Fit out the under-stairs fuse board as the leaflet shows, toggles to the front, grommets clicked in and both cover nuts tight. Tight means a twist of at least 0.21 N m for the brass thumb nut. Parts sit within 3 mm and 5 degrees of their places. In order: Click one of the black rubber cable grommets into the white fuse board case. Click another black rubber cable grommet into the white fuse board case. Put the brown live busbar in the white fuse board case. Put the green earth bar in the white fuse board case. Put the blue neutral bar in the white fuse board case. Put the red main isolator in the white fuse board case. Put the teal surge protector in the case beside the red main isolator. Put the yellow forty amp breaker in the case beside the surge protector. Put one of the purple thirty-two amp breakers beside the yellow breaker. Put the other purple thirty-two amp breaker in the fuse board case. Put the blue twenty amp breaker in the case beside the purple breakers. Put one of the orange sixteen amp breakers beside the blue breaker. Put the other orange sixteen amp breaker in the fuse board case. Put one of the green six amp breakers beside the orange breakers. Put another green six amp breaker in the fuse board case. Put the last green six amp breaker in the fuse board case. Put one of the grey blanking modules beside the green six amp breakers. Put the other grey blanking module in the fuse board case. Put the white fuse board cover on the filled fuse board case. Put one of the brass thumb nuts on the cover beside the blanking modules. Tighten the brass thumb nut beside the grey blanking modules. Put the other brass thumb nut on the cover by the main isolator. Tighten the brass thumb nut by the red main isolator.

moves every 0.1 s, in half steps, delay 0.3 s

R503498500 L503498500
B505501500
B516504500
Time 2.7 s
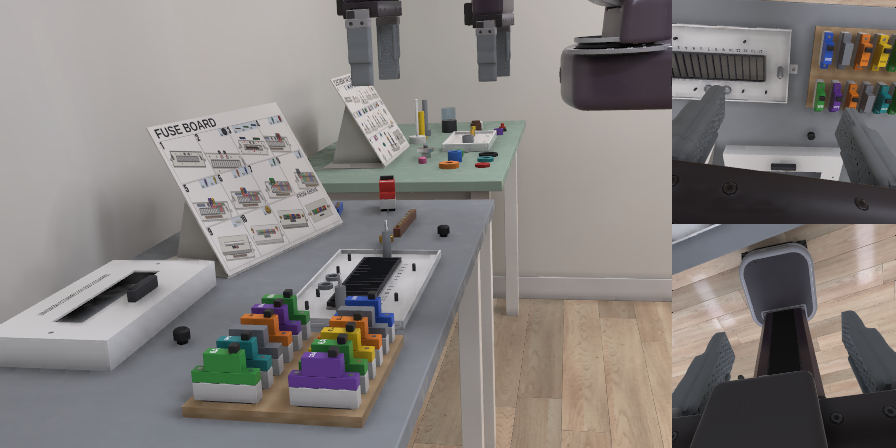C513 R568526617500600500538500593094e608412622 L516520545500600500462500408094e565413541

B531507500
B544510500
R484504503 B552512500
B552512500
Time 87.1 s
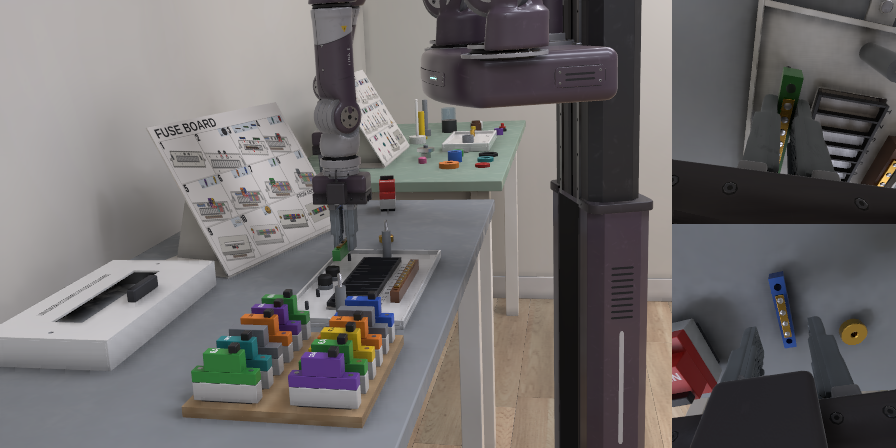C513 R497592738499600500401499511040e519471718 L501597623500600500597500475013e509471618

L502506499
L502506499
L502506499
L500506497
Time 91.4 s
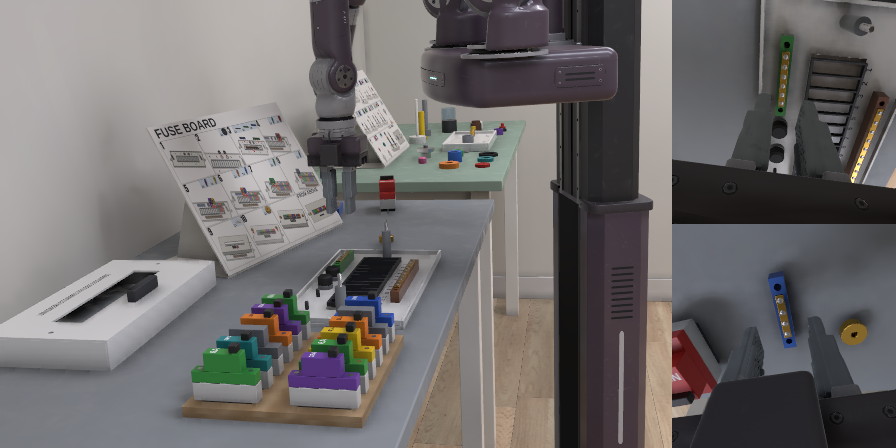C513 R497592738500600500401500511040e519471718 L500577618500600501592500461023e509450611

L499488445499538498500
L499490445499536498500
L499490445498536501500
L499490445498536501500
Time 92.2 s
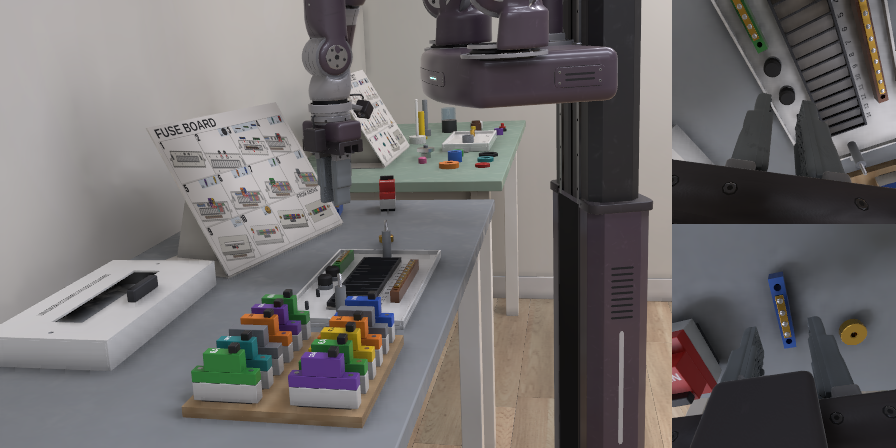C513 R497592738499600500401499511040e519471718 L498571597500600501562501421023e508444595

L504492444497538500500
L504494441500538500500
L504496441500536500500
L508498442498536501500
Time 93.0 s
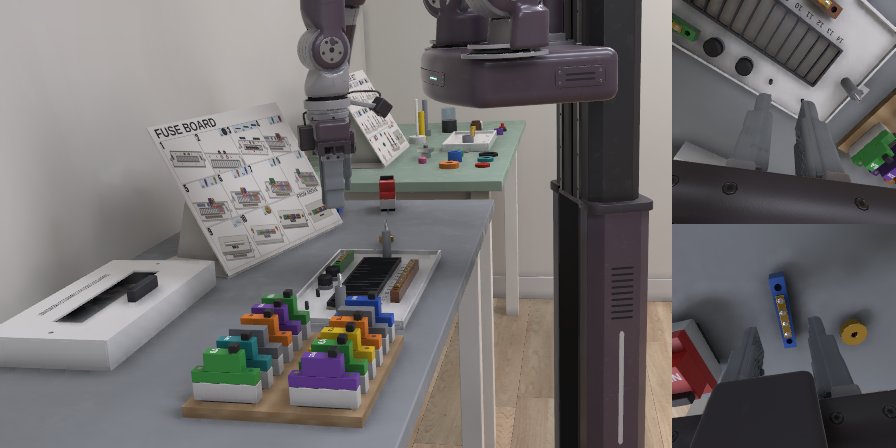C513 R497592738499600500401499511040e519471718 L498567574500600501513501401023e509441576

L515496441498538501500
L514496440500536500500
R502500499 L513496436500536500500
R502504499 L511498434500536500500
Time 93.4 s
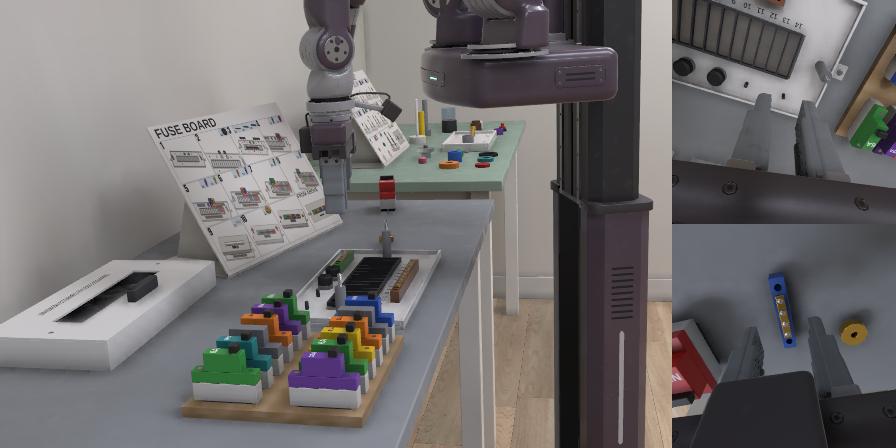C513 R497592738499600500401499511040e519471718 L500567561500600500482500402023e513441564

R502506499 L513500436497536500500
R501508502 L517500434497536500500
R501512502 L519498433498538501500
R503514500 L520498435500536500500
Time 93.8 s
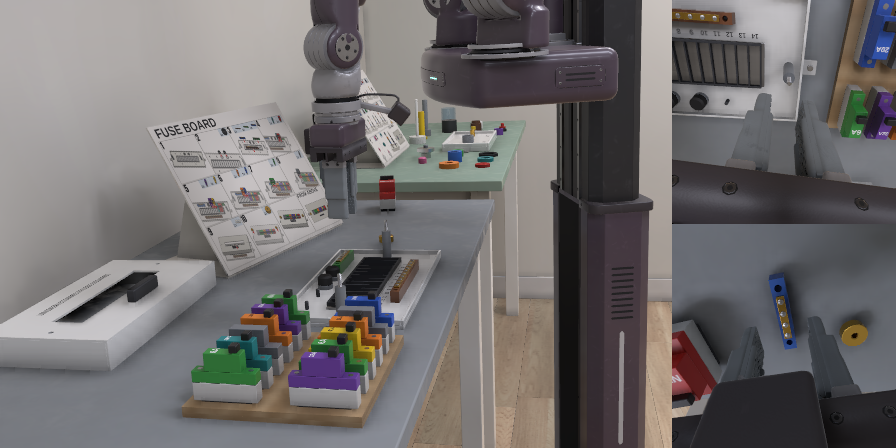C513 R497593738500600500401499511040e519472718 L502566550500600501460501408023e516441557

R503514500 L521498436499536498500
R503516500 L520500435499538498500
R503516500 L520500435498536501500
R503514500 L519500433498536501500
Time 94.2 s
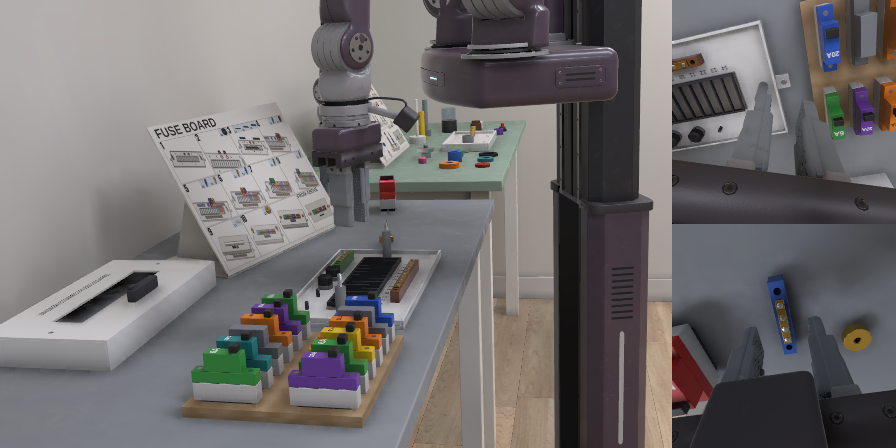C513 R497595738500600500401499511040e518474719 L505566537500600501438500422023e520442548

R501514502 L517500432497536500500
R503514500 L520500432499536498500
R502514499 L520498435500536500500
R500512500 L520498437498534501500
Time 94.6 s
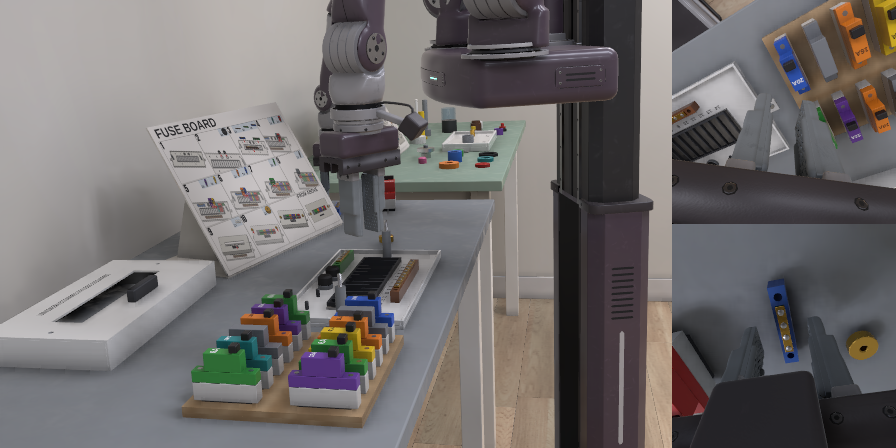C513 R497599738500600500401500511040e517477720 L509566523500600501419500441023e525443540

R501512502 L518500444497532500500
R501510502 L516500457499526498500
R501510502 L511498467500520500500
R500506500 L507498478498512501500
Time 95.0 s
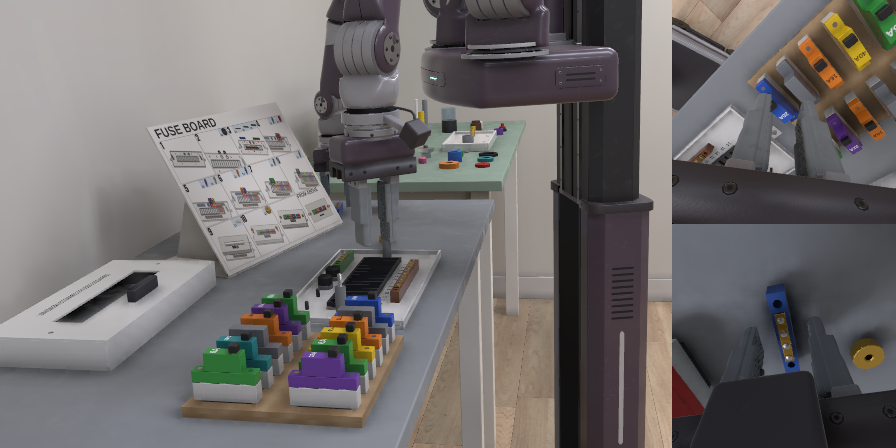C513 R497602738500600500401500511040e517481720 L513566508500600501406500467023e531446531

L507500486498508501500
hold
hold
hold
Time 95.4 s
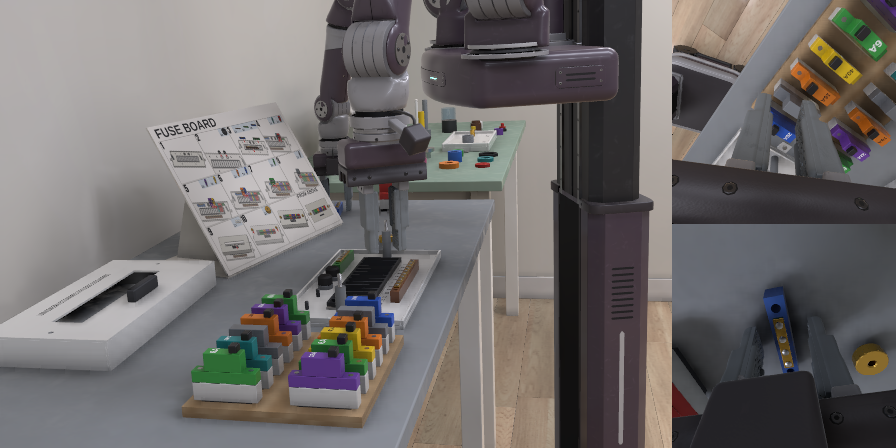C513 R497604738500600500401500511040e517482721 L514566502500600501402500479023e532448529

R501500502
hold
L503498503
hold
hold
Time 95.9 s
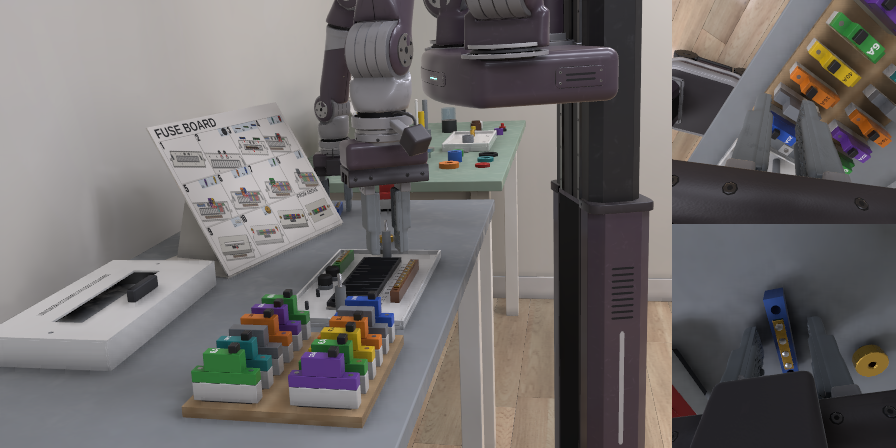C513 R497604738499600500401499511040e517482720 L515567501500600500402500481023e532448529

hold
R503498500500500500460
hold
hold
hold
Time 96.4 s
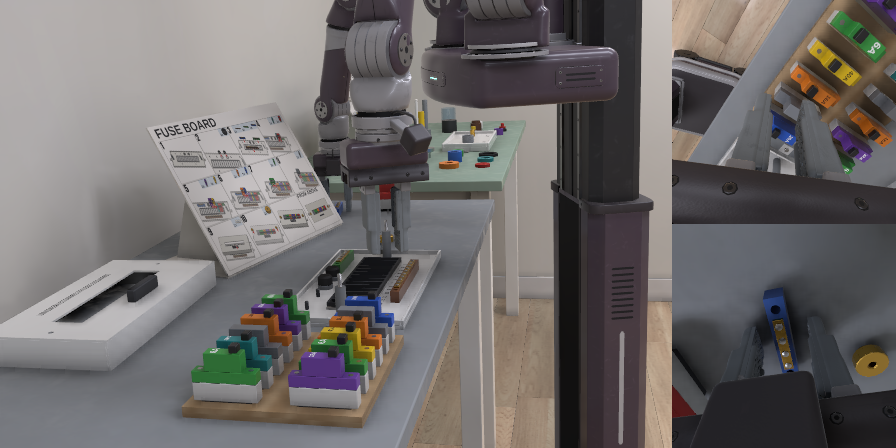C513 R497604738500600500401500511027e517482720 L515567501500600500402500481023e532448529

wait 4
R501500502
hold
hold
R501496502
R503490503
R503480503
R503472500
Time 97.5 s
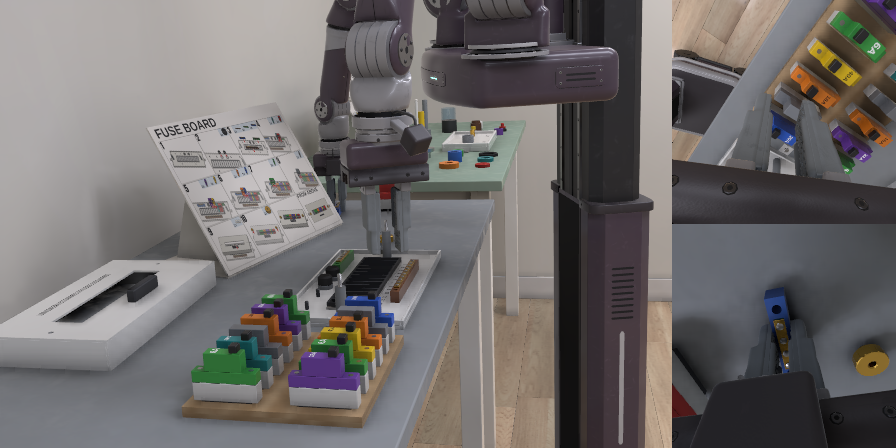C513 R497604738500600500401500511013e517482721 L515567501500600500402500481023e532448529

R505462496
R511456491
R524466479500502500500
R536480466
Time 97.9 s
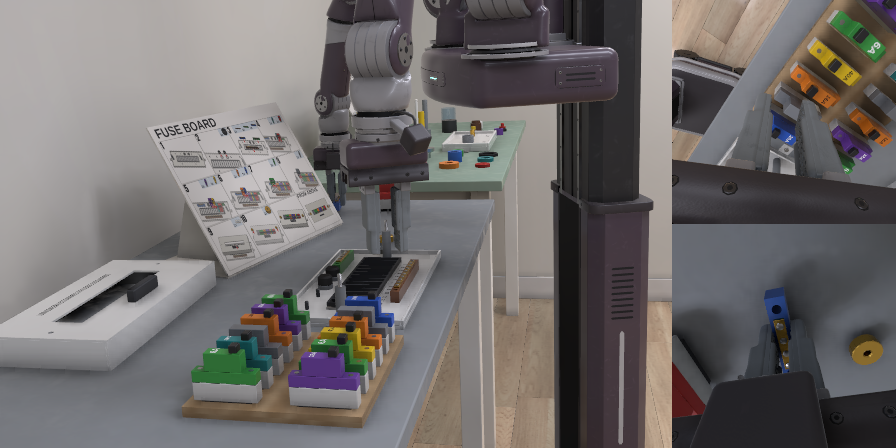C513 R498599738499600501401499511013e518477720 L515567501500600500402500481023e532448529

R542492457497504500500
R543496455
R537500451499502498500
R528500447500502500500
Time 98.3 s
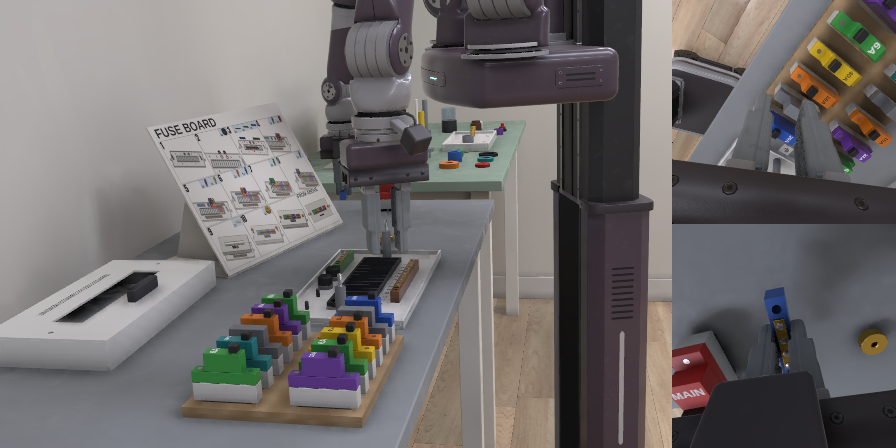C513 R504594732499600501401499513013e520470717 L515567501500600500402500481023e532448529

R518500444500504500500
R509498441
R500498442
R494498441499502498500
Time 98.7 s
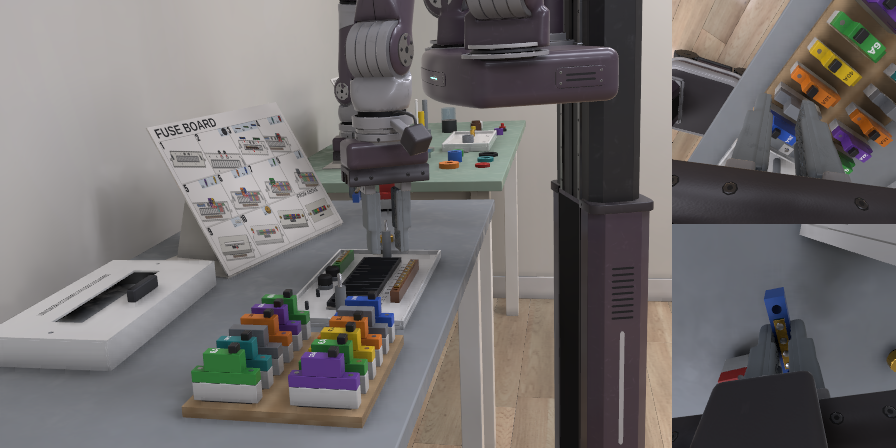C513 R510594721499600501401499515013e521468712 L515567501500600500402500481023e532448529

R487500442e470498460 Le501500502
R483500441500502500500e462498459 Le503500503
R482498444498502501500e466498458 Le503502503
R482498444498502501500
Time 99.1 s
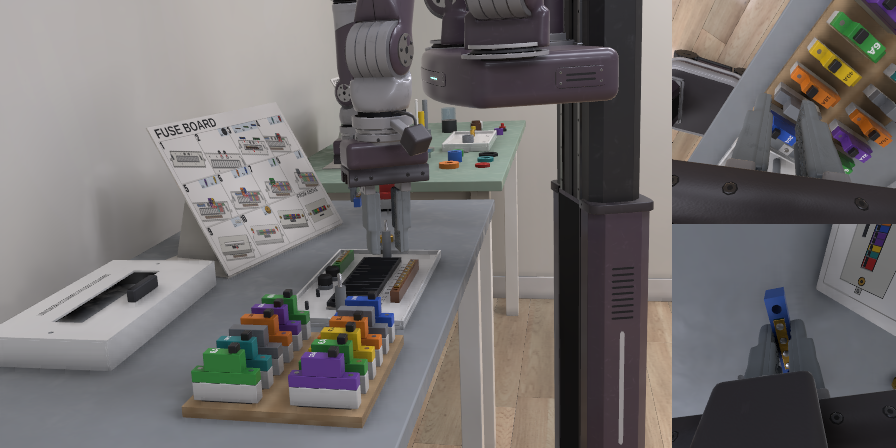C513 R509594710500600501401500516013e517467707 L515567501500600500402500481023e532448529

R487500445498502501500
R489500445498502501500
R487500445498502501500
R485500444
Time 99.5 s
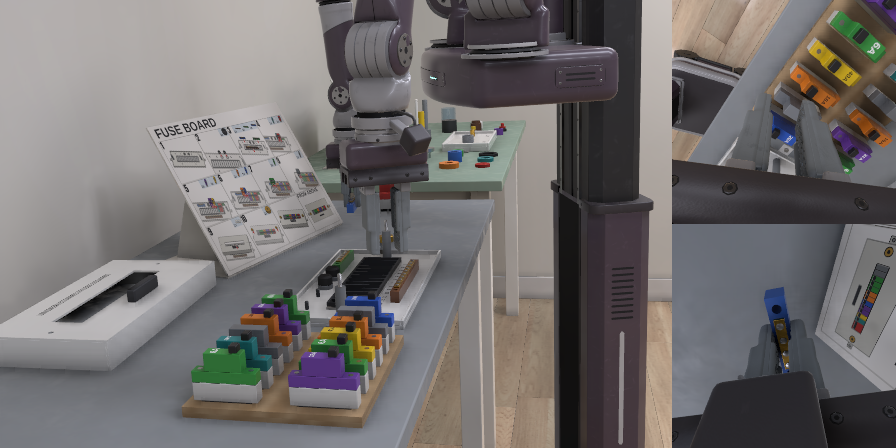C513 R505594696500600501402500518013e509467695 L515567501500600500402500481023e533448530

R485500444497502500500
R485500444
R484500445500502500500e482500446 Le501500502
R485498444500502500500
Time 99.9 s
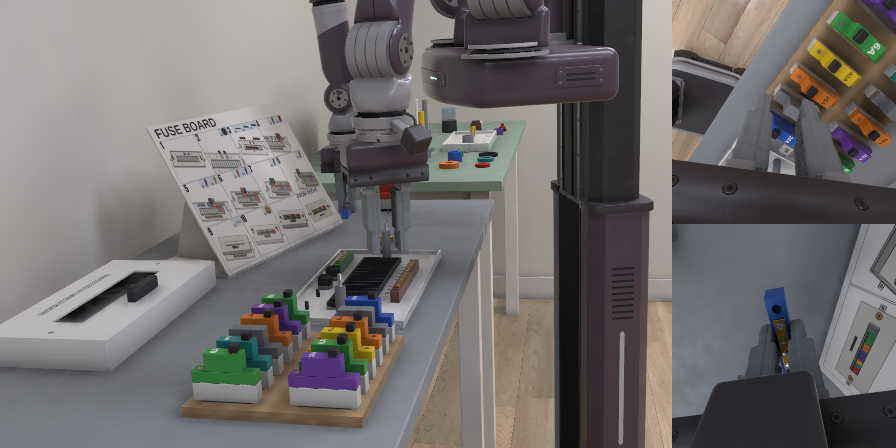C513 R502594683500600501402500519013e506467683 L515567501500600500402500481023e533448530

R488498444e485500447 Le501500502
R488498444498502501500
R488498444e493500450 Le501500502
R487498442e492500448 Le501502502
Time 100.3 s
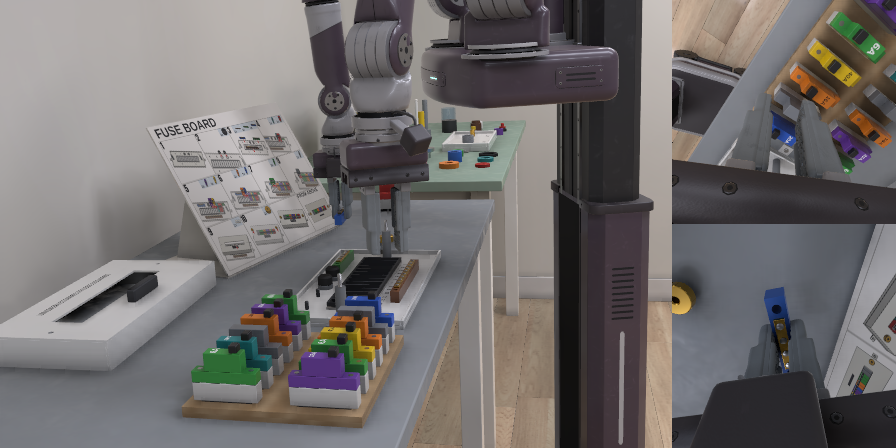C513 R499594671500600501402500520013e503467671 L515567501500600500402500481023e533448530

R484498442
R484498442497502500500
R484498442
R485498444
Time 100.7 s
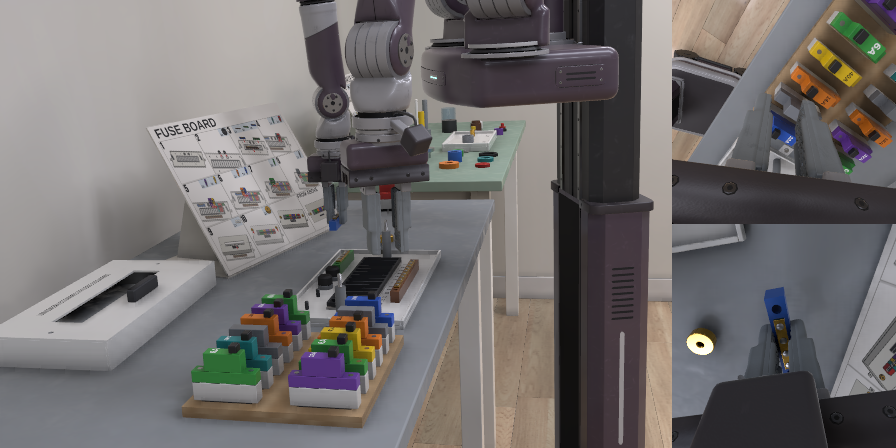C513 R497594659499600501402499521013e502467660 L515567501500600500402500481023e533448530

R484498442500502500500
R484498442
R484500442
R485500444
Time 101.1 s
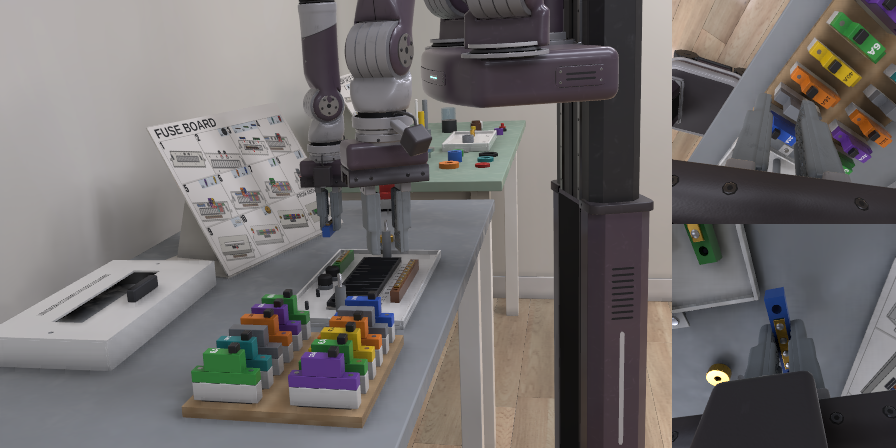C513 R494594648500600500403500522013e503468654 L515567501500600500402500481023e533448530

R490498453
R494496466
R493496471498502501500
R495496473
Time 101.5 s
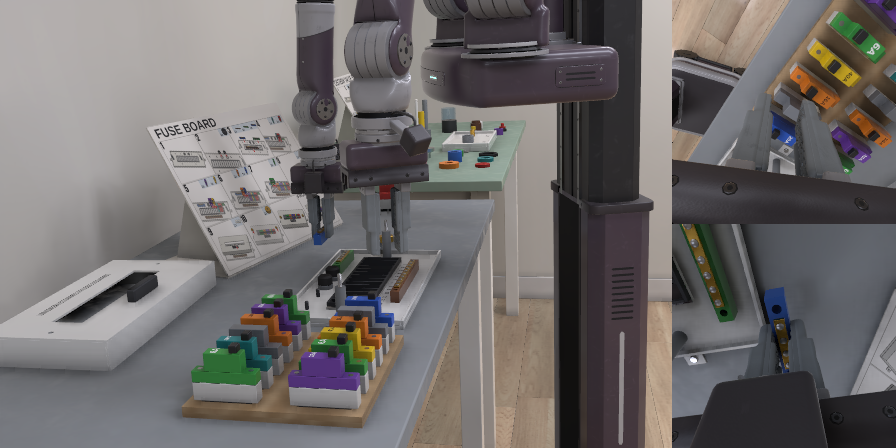C513 R491594636500600501403500523013e504469645 L515567501500600500402500481023e533448530

R499498474
R500498476497500500500
R499498477
R499498477500500500500
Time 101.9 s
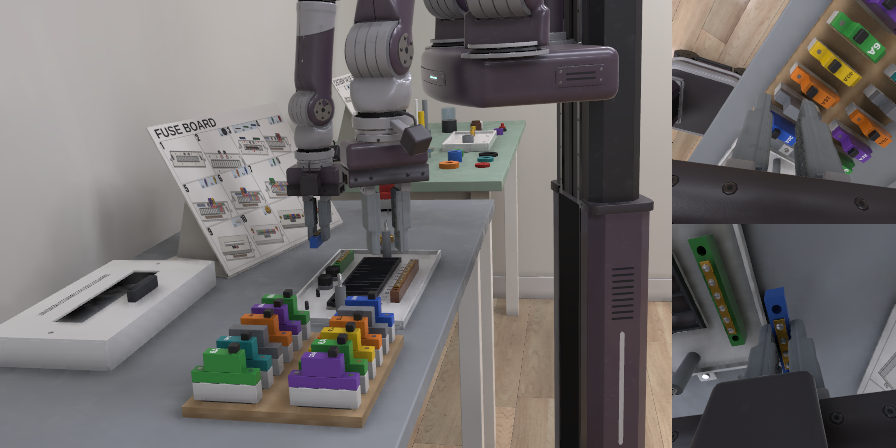C513 R489594630499600501403499524013e505469641 L515567501500600500402500481023e533448530

R499500474
R495500461
R495500449
R494496441
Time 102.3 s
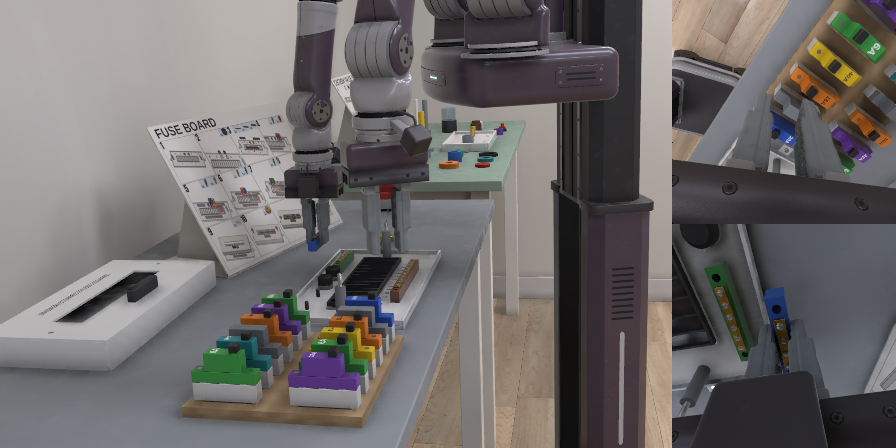C513 R489594624500600500403500524013e506470638 L515567501500600500402500481023e533448530

R497496442
R498498440
R501500441
R500498442
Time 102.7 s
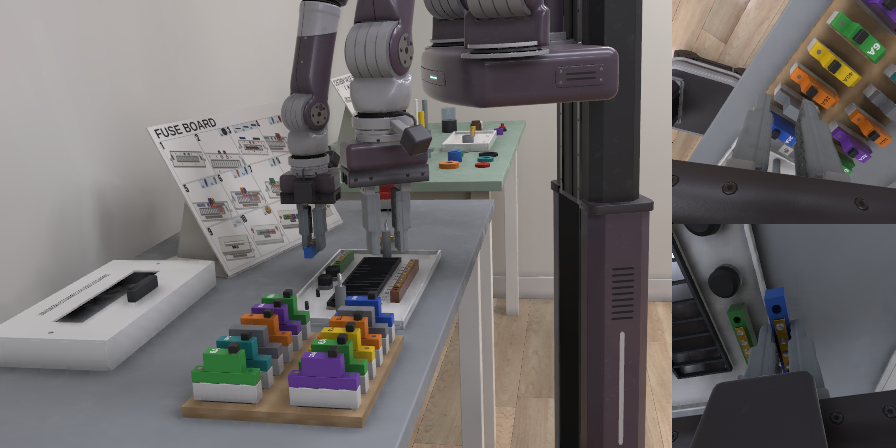C513 R487594613499600501403499524013e508472632 L515567501500600500402500481023e533448530

R498498440
R501498441
R505498442
R505496442
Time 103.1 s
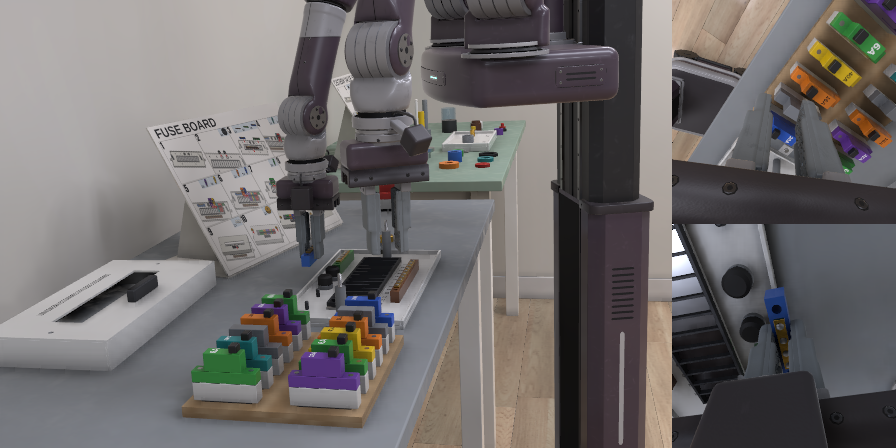C513 R487594600500600501403499524013e511476626 L515567501500600500402500481023e533448530

R504496441497502500500
R501498443
R501498446
R502498448
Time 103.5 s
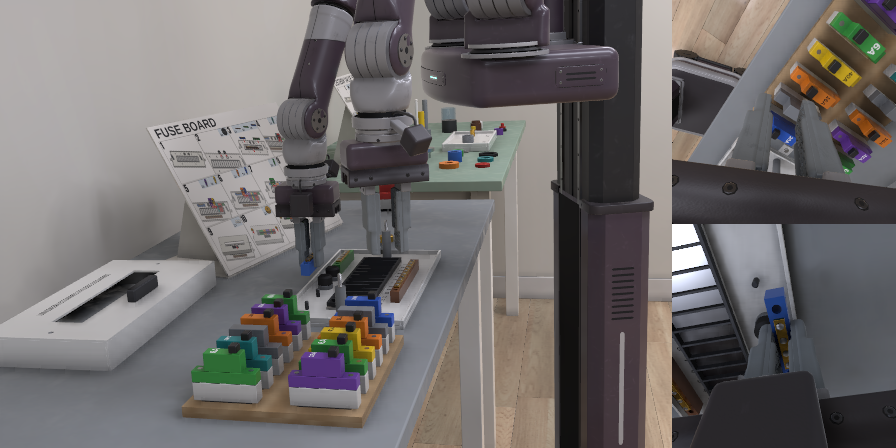C513 R488594588500600501403499524013e514480621 L515567501500600500402500481023e533448530

R503498452
R502502463e495510467
R502506475
R504510489
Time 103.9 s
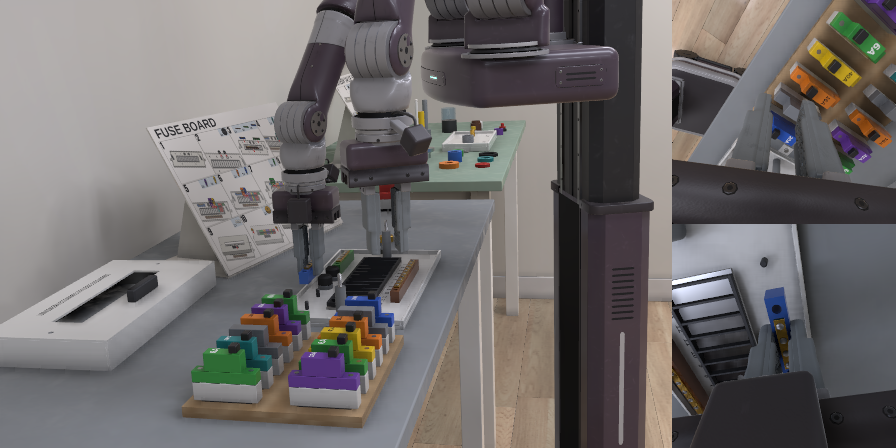C513 R488594575500600500403500525013e517488616 L515567501500600500402500481023e533448530

R502508499
hold
hold
hold
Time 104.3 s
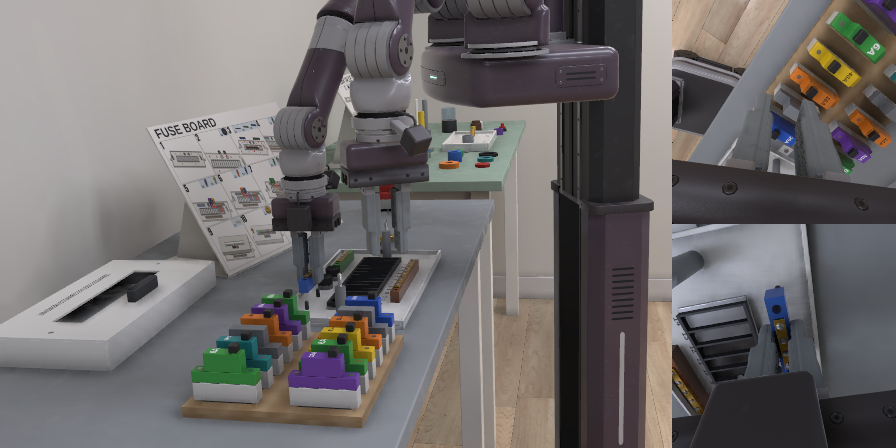C513 R488596571500600500403500525013e516489612 L515567501500600500402500481023e533448530

R501498502
R501500502
R503504500
R504508502
R504510502
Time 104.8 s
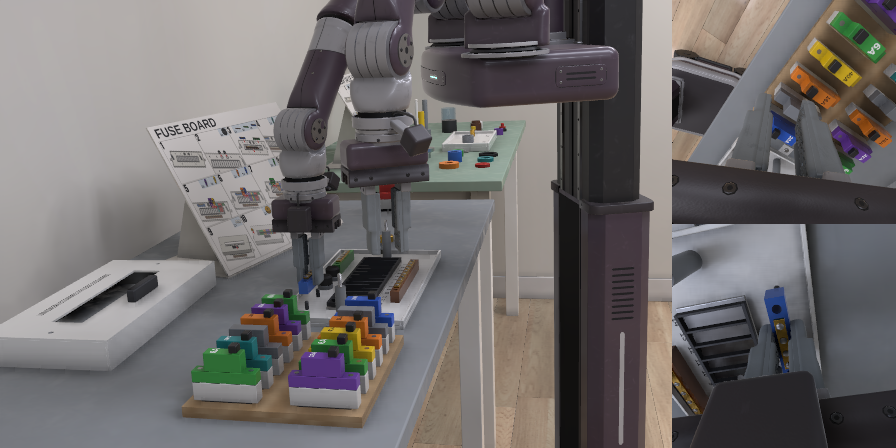C513 R487596571500600500403500525013e516490613 L515567501500600500402500481023e533448530

R504510502
R501506502
R501504502
R501504502
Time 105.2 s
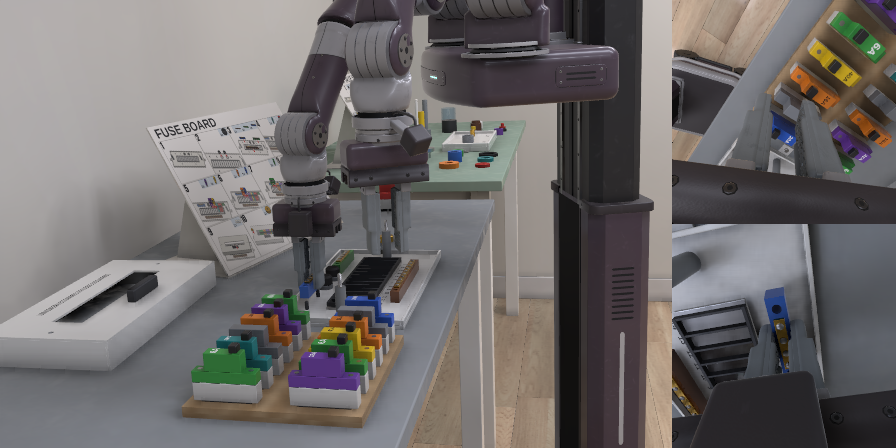C513 R488598571500600500403500525013e516492612 L515567501500600500402500481023e533448530

R501504502
R501506502
R501508502
R501498502500500500500
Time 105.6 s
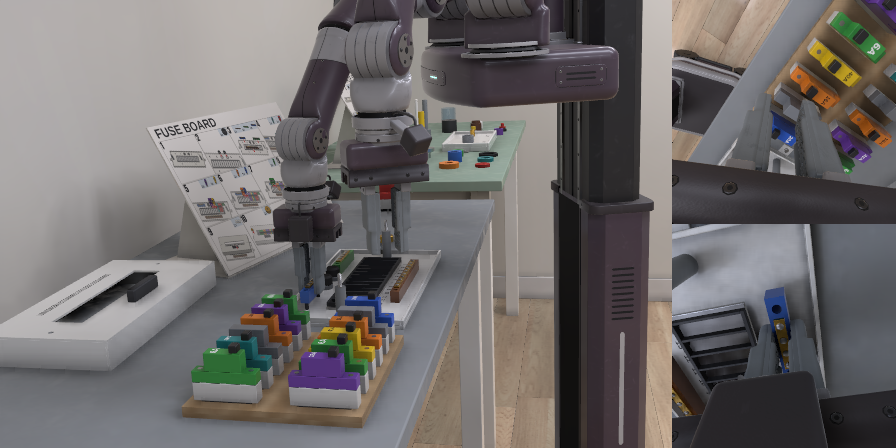C513 R488600571500600500403500525013e516494613 L515567501500600500402500481023e533448530

R501490502500500500500
hold
R503496500
hold
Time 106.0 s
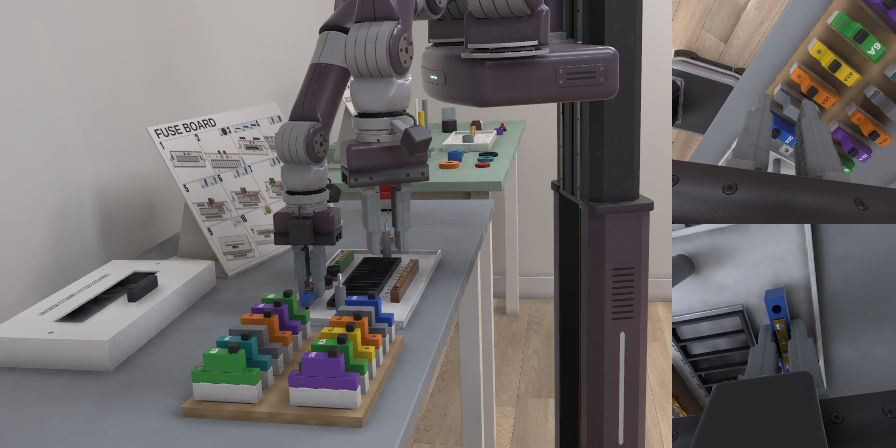C513 R488601571500600500403500525013e516495613 L515567501500600500402500481023e533448530

hold
hold
R501498502
hold
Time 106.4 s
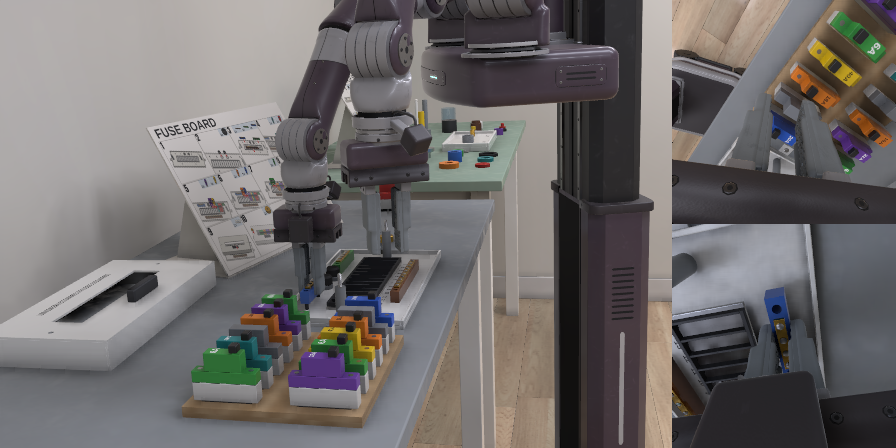C513 R488600571500600500403500525013e516494613 L515567501500600500402500481023e533448530

R501500502
R501502502
R501504502
R501504502
R501504502
R501502502
R501502502
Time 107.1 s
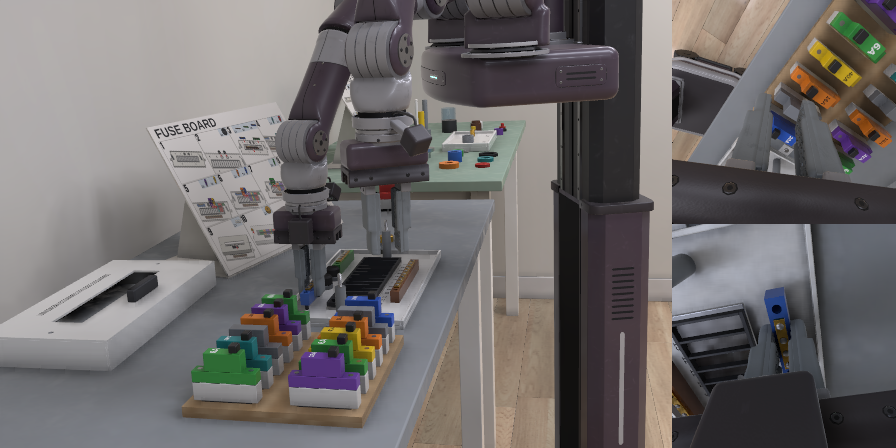C513 R488601571500600500403500525013e516495613 L515567501500600500402500481023e533448530

R501504502
R501504502
R501504502
R501504502
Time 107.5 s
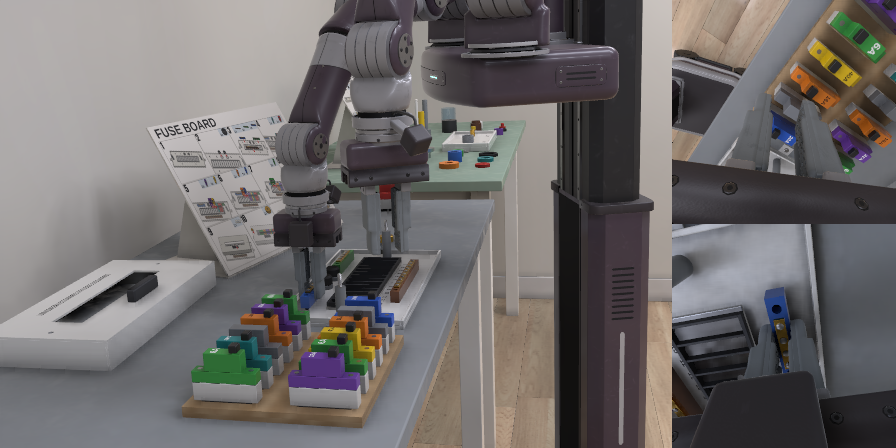C513 R488602571500600500403500525013e516496613 L515567501500600500402500481023e533448530

R503504503
R503506503
hold
R501498502
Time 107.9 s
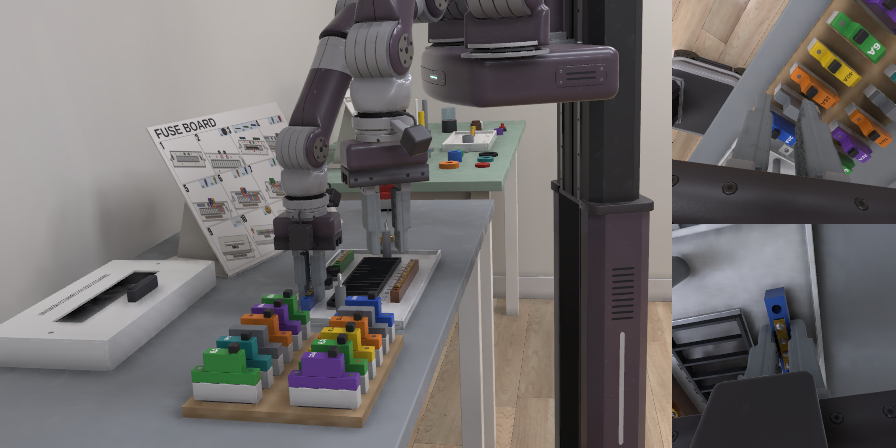C513 R488603571500600500403500525013e516498613 L515567501500600500402500481023e533448530

hold
hold
hold
hold
hold
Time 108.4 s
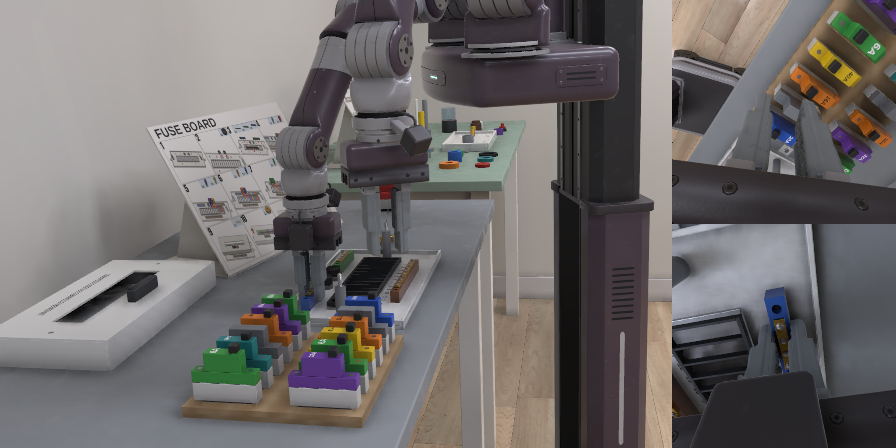C513 R488603571500600500403500525013e516498613 L515567501500600500402500481023e533448530

R503500503
R503502503
R503504503
R503506503
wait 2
R503504503500500500514
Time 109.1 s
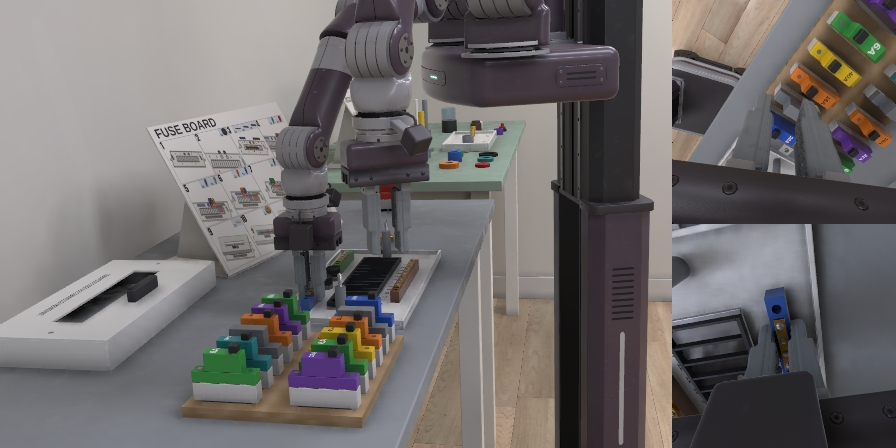C513 R488603571500600500403500525013e516498613 L515567501500600500402500481023e533448530

R501502502500500500510
R501496502
hold
hold
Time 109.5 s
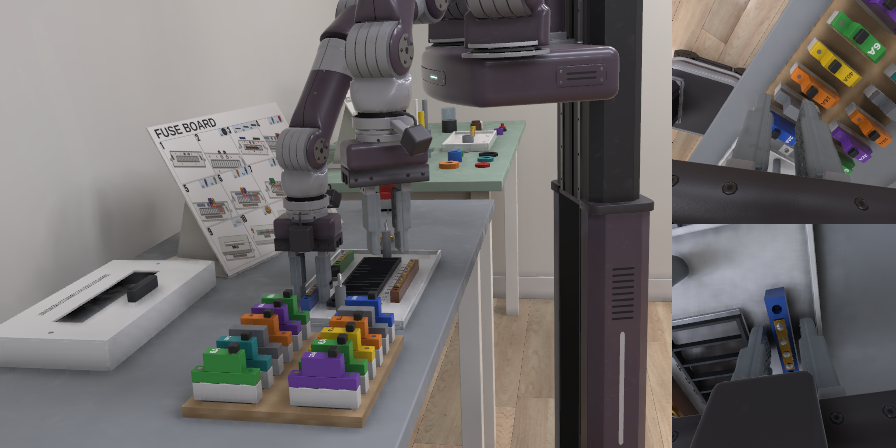C513 R488603571500600501403500525027e516498613 L515567501500600500402500481023e533448530

R501496502
hold
hold
hold
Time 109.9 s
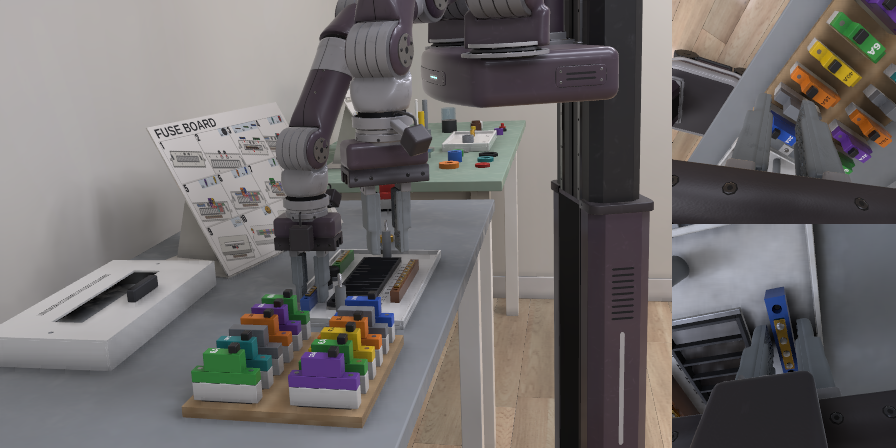C513 R488603571500600500403500525023e516498613 L515567501500600500402500481023e533448530

hold
hold
R502496506
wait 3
R501492502500500500503
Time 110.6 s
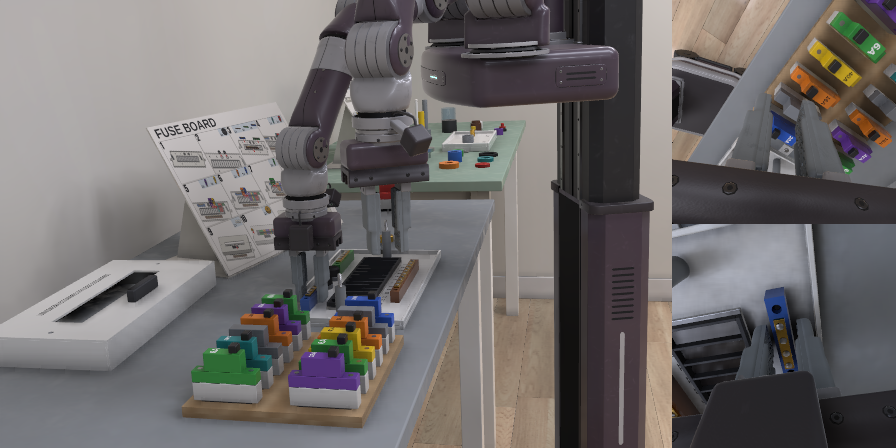C513 R488603571500600500403500525023e516497613 L515567501500600500402500481023e533448530

R501482502
R501468502
R501456502
R503440503
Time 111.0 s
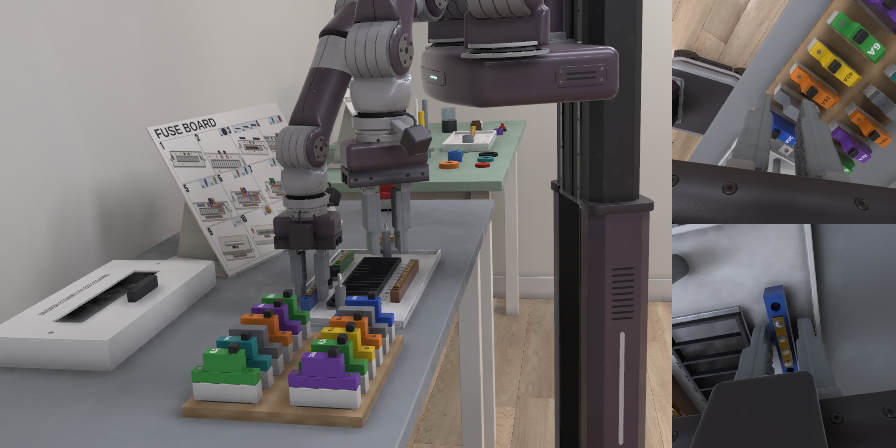C513 R488602571500600500403500525026e516496613 L515567501500600500402500481023e533448530

R504428507
R504422520500504500500
R505424539500506500500
R507442563502510499500
